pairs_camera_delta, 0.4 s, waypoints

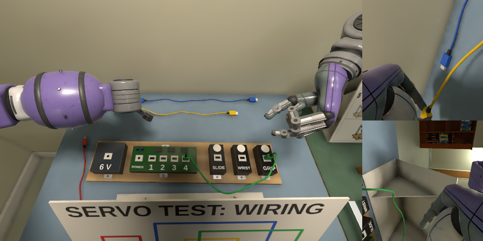R 201 6 353, -82 36 46, 9 85 -51, 13, tips 15 27 124, 15 67 125, 6 44 74, -10 40 66. L -231 -58 573, -64 39 66, -9 81 -57, 5, tips 15 -33 124, 15 -63 125, 7 -44 65, -10 -43 58. Base. Head 0 59. Camera 1339, 0 -52 -86

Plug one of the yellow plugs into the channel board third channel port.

R: position x=+0 y=+0 z=+0 grip=-1 thumb thumb_x=+0 thumb_y=+0 thumb_z=+0 index index_x=+0 index_y=+0 index_z=+0 middle middle_x=+0 middle_y=+0 middle_z=+0 ring ring_x=+0 ring_y=+0 ring_z=+0 | L: position x=+22 y=+8 z=-23 rotation rx=-10.0 ry=+13.6 rz=+3.2 grip=-5 thumb thumb_x=+1 thumb_y=-5 thumb_z=-1 index index_x=+0 index_y=+6 index_z=-1 middle middle_x=+0 middle_y=+0 middle_z=+0 ring ring_x=+0 ring_y=+0 ring_z=-1 | base forward=+0 left=+0 turn_left=+0.0
